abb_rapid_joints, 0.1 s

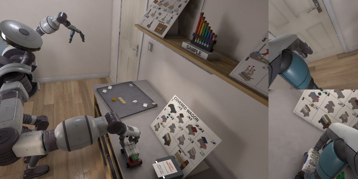R joints 137 98 -97 94 87 -56 5, 629 -743 78, 1 1 -100, 99 -13 1, 37, tips 21 19 153, 22 96 154, 8 56 79. L joints 137 85 -64 117 83 -94 40, 599 482 329, 0 0 -100, -98 -18 0, 119, tips 21 14 152, 30 -130 154, 6 -130 154. Torso joints 274. Camera 269 -1279 866, 46 71 -53, 87 -47 11
T_ROB_R: MoveAbsJ [137.2,97.7,-97.2,94.3,86.5,-56.4,5.0], vmax, fine, tool0;
T_ROB_R: g_MoveTo 36.7;
T_ROB_R: Set_thumb [20.7,19.0,153.0];
T_ROB_R: Set_index [21.6,96.2,154.5];
T_ROB_R: Set_middle [8.5,55.9,78.9];
T_ROB_L: MoveAbsJ [137.3,84.9,-64.2,117.5,82.9,-94.4,39.9], vmax, fine, tool0;
T_ROB_L: g_MoveTo 119.0;
T_ROB_L: Set_thumb [21.4,13.5,151.9];
T_ROB_L: Set_index [29.9,-129.6,153.6];
T_ROB_L: Set_middle [5.8,-130.2,154.5];
Set_torso [274.2];

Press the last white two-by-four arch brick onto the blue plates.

T_ROB_R: MoveAbsJ [137.0,97.8,-97.1,94.3,86.6,-56.3,4.9], vmax, fine, tool0;
T_ROB_R: g_MoveTo 21.3;
T_ROB_R: Set_thumb [23.5,46.2,148.1];
T_ROB_R: Set_index [24.7,69.8,149.7];
T_ROB_R: Set_middle [8.5,56.0,79.0];
T_ROB_L: MoveAbsJ [137.3,84.8,-64.2,117.5,82.9,-94.5,40.0], vmax, fine, tool0;
